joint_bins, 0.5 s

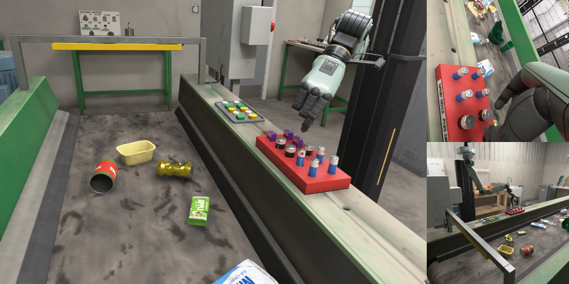R joints -48 19 91 -16 -75 1, 531 423 319, 16 -21 -97, 75 67 -2, 18, tips 20 30 148, 20 82 150, 7 52 90, -13 48 80. Torso joints 827. Base. Camera 997 1056 590, -29 -86 -41, -95 30 5

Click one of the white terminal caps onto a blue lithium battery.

133 122 137 132 127 122 33 128 130 128 128 127 128 128 128 128 128 128 128 128 128 128 128
